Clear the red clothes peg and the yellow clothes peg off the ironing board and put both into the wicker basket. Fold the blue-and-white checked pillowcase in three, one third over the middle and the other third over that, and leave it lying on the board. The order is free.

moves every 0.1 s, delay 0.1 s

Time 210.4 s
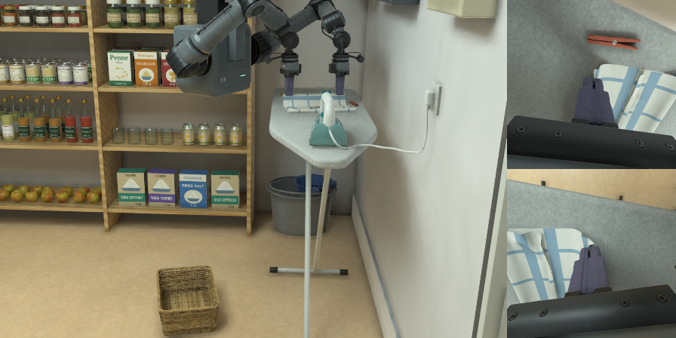C518 R536611828500600497471503596002e495518772 L588611835500600497512497401002e574530911

R503486475 L503486474
R501494488 L501494487
R500499498
hold
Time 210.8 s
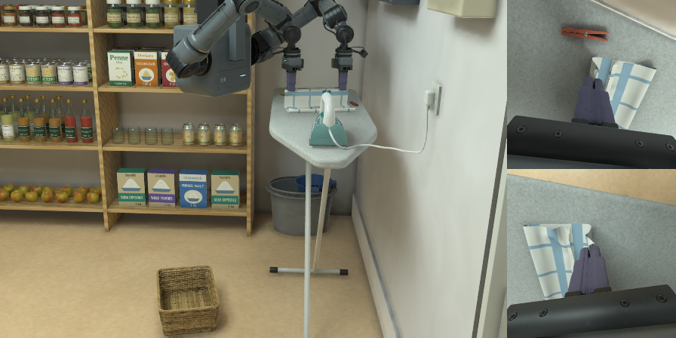C518 R536608824500600497471503596002e491517768 L588608830500600497512497401002e574527904

R500500500
hold
hold
R501499485505500500500 L501499485505500501500e496490472
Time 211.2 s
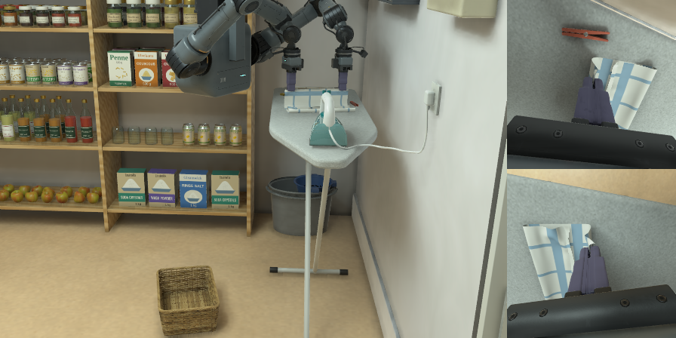C518 R536608823500600497471503596002e491517768 L588608830500600497512497401002e574527904

R503499469509500501500 L503499470509500501500e490481443
R504505460510500501500 L503505461511500501500e489487432
R503513464511500501500 L502512465511500501500e491499433
R503518469511500502500 L502518470511500501500e491508436
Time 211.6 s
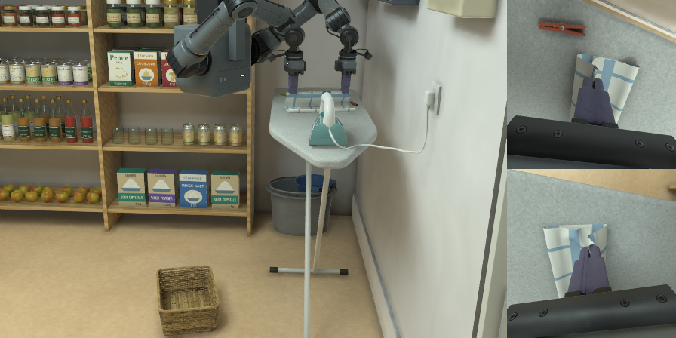C518 R538611809499599512471489595002e486522749 L589611815498599512512512401002e570523877

R503519472511499502500 L502520473511500501500e485510438
R502517476511500501500 L502517477511500501500e479509442
R501513482511500501500 L501513482510500500500e478511446
R501511488511500501500 L501511488511500501500e476513452
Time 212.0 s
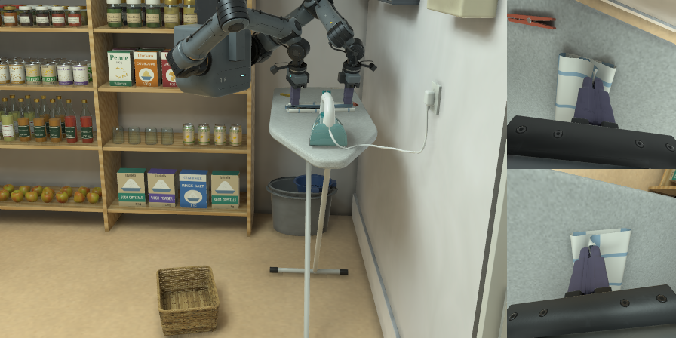C518 R539618798497596528471472592002e481532735 L590618805497596528512528405002e562527851

R501510492510500501500 L501510493510500501500e477515458
R500506495506500500500 L500505495506500500500
L500502499
hold
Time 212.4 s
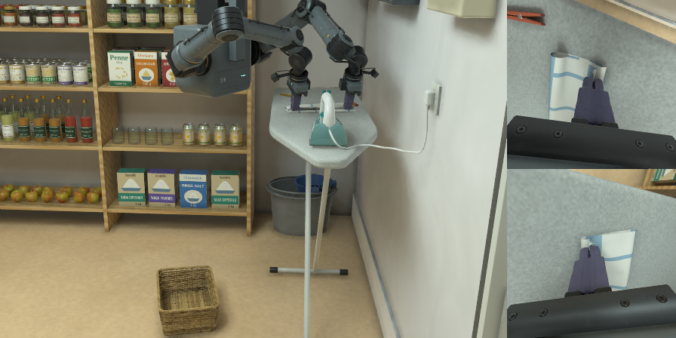C518 R539621796496593537471463588002e478537729 L590621803496593537512538408002e555532840

R501500501
hold
hold
hold
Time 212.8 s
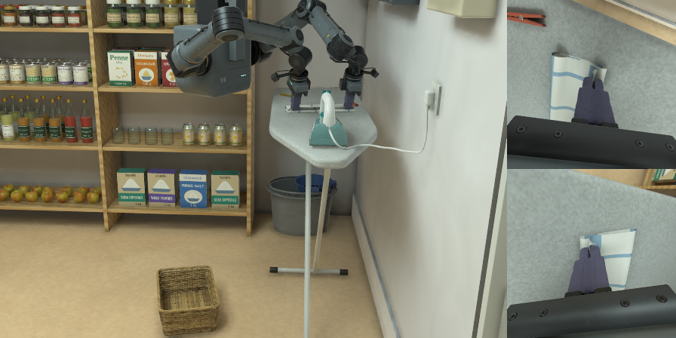C518 R539621796496593537471464588002e479537730 L590621803496593537512537408002e555532840

R500500500500500501528 L500500500500500500528
hold
hold
hold
hold
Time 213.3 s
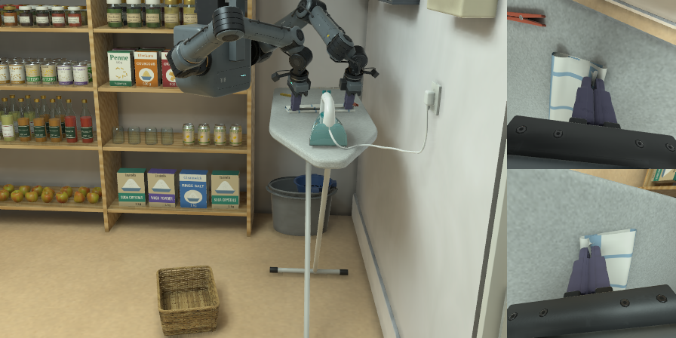C518 R539621796495593537471463589025e479537730 L590621803496593537512537408026e555532840

hold
hold
Re501506497
Re502512494
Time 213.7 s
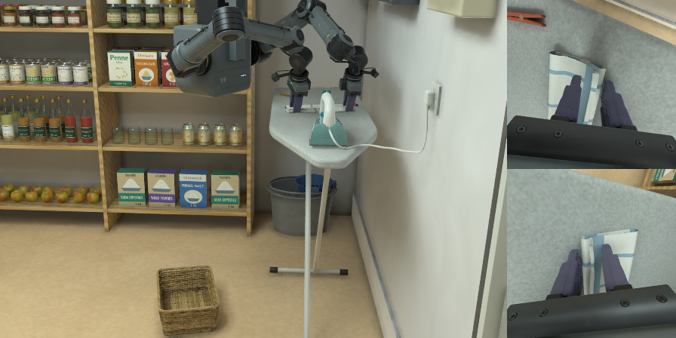C518 R539621796495593537471463589030e479538729 L590621803496593537512537408030e555532840

Re502514493
R501497495e499508494 L500498498
R502493488 L501497494e498506493
R502488481500499500500 L501495490500501500500e497510489
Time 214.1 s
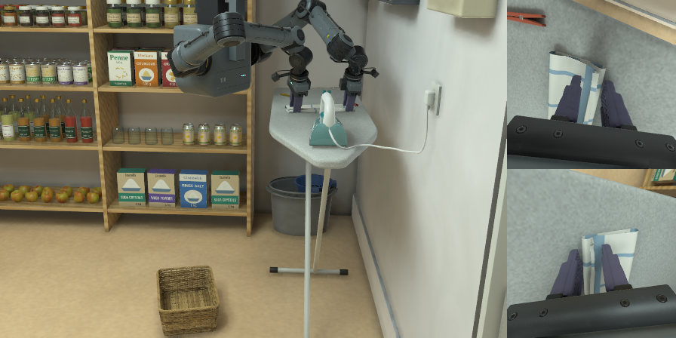C518 R539620795496593537471463588030e479541727 L590620802496593537512538408030e555533838

R502484478500497500500 L501494487499502500500e495511487
R502479479499492500500 L502492487498505500500e495507489
R501476484498487499500 L503492488498509500500
R500475493497483499500 L503490489498511500500
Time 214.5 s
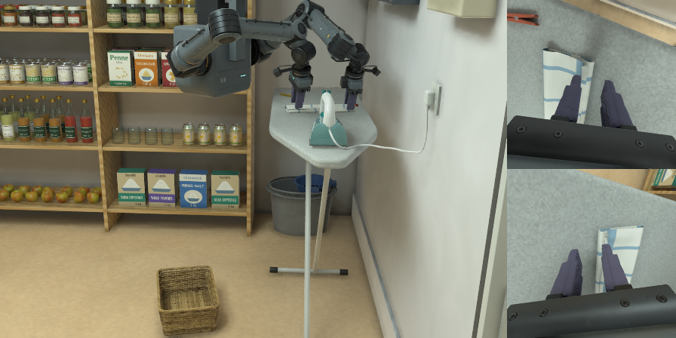C518 R540612786493593536463464586030e476534729 L591617797498593536506536407030e552536834

R497477502496481499500 L502490489497512500500
R496484514496479499500 L502489490496514500500
R495493523496477499500 L503488491496515500500e495484508
R494499528496476498500 L502486492495516501500
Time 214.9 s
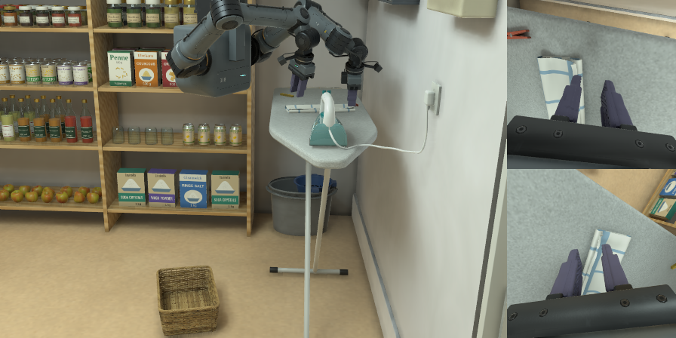C518 R538603790484595526435470570030e480525740 L592612792505595530484531406030e550531836

R493501528497475497500e511485527 L501486493495516501500
R493502528497474497500 L502486496495517501500
R494503528497473496500 L502487499495518502500
R495503528497472496500 L503490505496518503500
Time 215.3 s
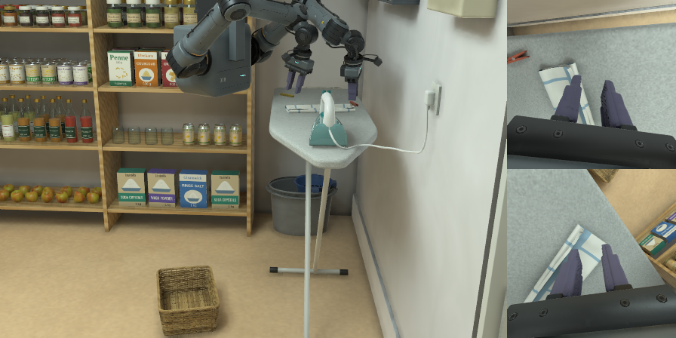C518 R535604802481597514411477540030e484519752 L593606790510597521460523412030e550524843

R495503528498472496500 L504495510496519503500
R495503528499472495500 L505499512495519503500e517490531
R495503528499472495500 L504501513496518503500e519495531
R496503528499472495500 L504502513496518503500e519499529
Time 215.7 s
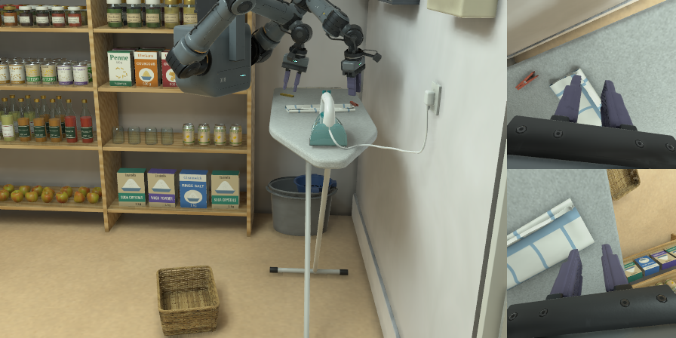C518 R533605815484599503401484500030e487515763 L595605795510599512435516425030e556519855

R496503529500472495500 L504503513496518504500e518501527
R496503529500474495500 L504503513497518504500e517503525
R496502529501475495500 L504503512497517503500e516505523
R495502529502476496500 L504504513498515504500e513504521
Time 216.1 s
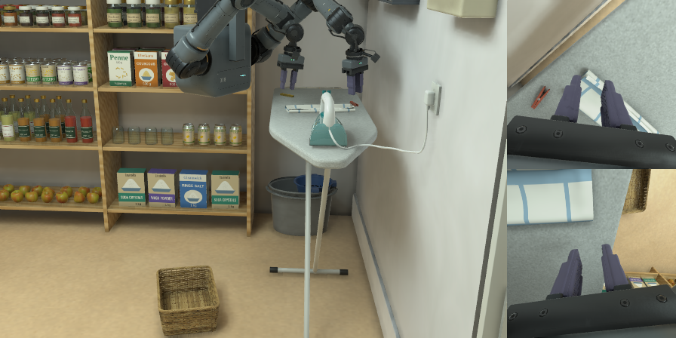C518 R532606826490600498407490464030e488512773 L596606800508600505418509443030e564520867

R495503529502477496500 L504505514498515504500e511504519
R496503526502479496500e508504511 L504504512498514503500e511506517
R497502523502481497500e513512504 L503503510499513503500e509506513
R498501518502483497500e513513500 L502502507499511503500e504503509
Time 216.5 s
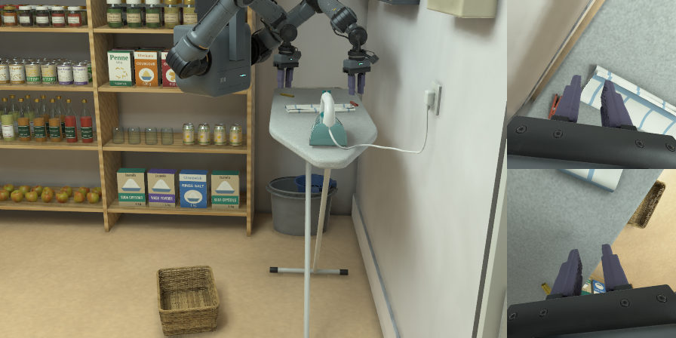C518 R530608839497600499426497432030e491513778 L598608806503600501407503465030e568522874

R498501513501486498500e511511499 L501502505499509503500
R499500507501491499500e507506499 L501501503500506502500
R500500502
hold
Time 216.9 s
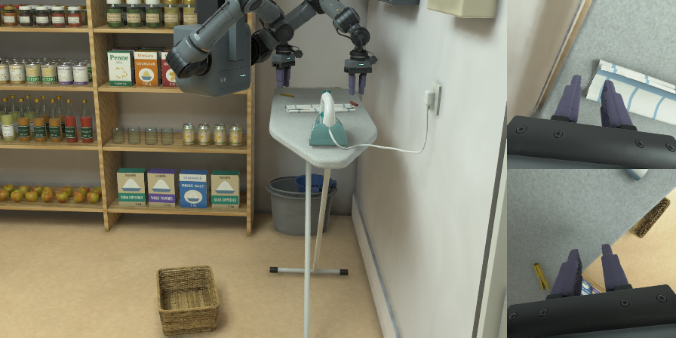C518 R529608843500600500437500422030e494516778 L599608807500600500404500474030e569522875

hold
hold
Re504505498
Re509512495
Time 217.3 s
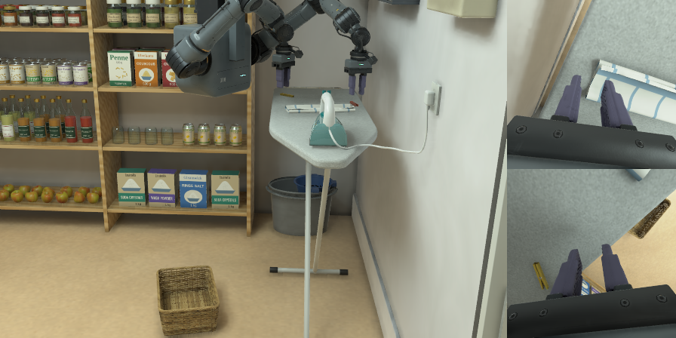C518 R529608843499600500437500423030e495517778 L599608807500600500404500473030e569522875

Re512515494
hold
hold
hold
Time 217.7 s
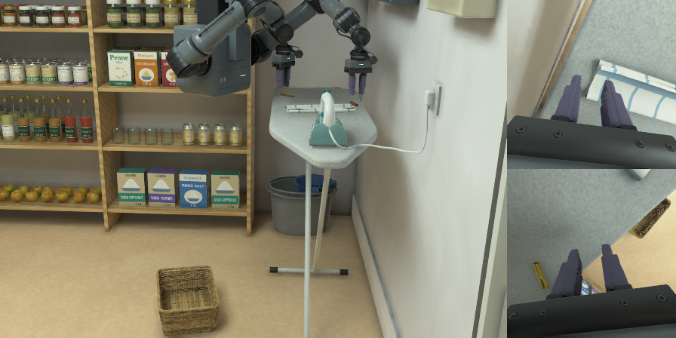C518 R529608843499600500437500423030e498521776 L599608807500600500404500473030e569522875

hold
B500501500
B497508498
L500500501 B490520494
B484533489
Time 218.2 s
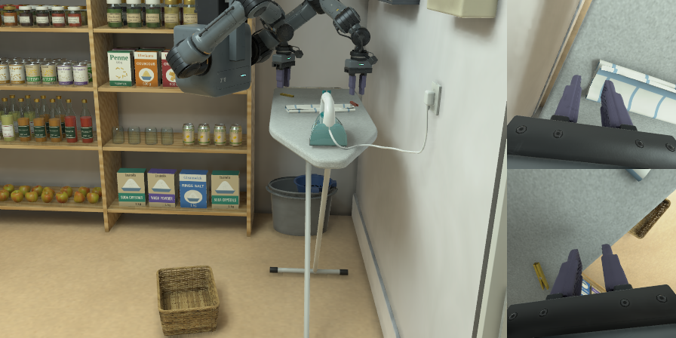C518 R530608845500600500436500423030e498521780 L599608809500600500403500474030e570522878

B479544486
B476549485
B476550484
B479546485
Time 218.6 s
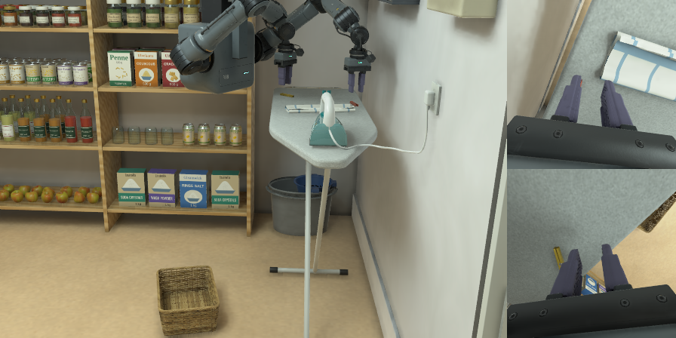C518 R533608863500600500433500426030e498521801 L601608824500600501402500478030e575522896

B482538488
B488525492
B495511496
hold
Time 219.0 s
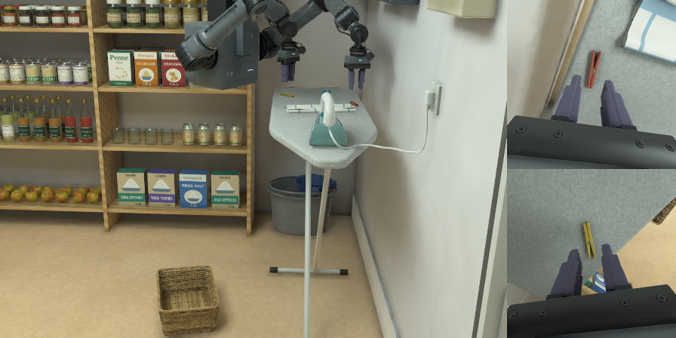C518 R536608878500600500431500428030e499521813 L603608837500600501402500481030e578522906

hold
hold
hold
hold
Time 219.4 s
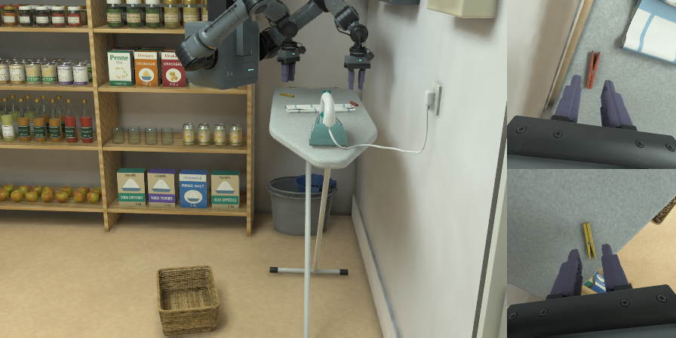C518 R536608876500600500431500428030e499521812 L603608835500600500402500481030e578522906

hold
R500507501500500500510 L500507500500500500510
R500515502500501500500 L499515501
R500522503 L498521501e511513502
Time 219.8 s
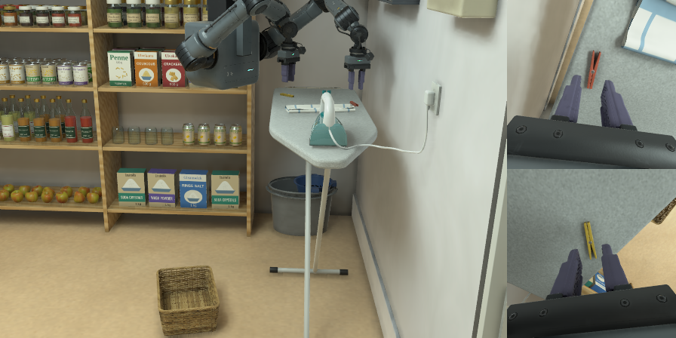C518 R536610877500600500431500428030e501522813 L603610835500600501402500481030e579524906

R500524503500501500500 L499524501e514518502
R500524502500501500500 L500524501
R500520501500501499500 L500520500
R500515499 L500515500
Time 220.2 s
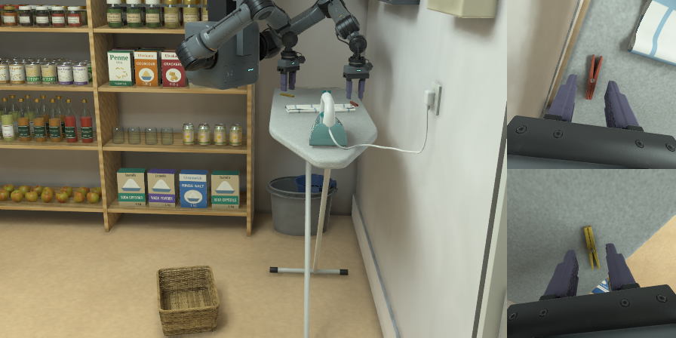C518 R536621878500600500429500429040e505527813 L602621836500600501402500481040e584530906

R500510499 L500510500
R500505501 L500505500
R500502501 L500502500
hold
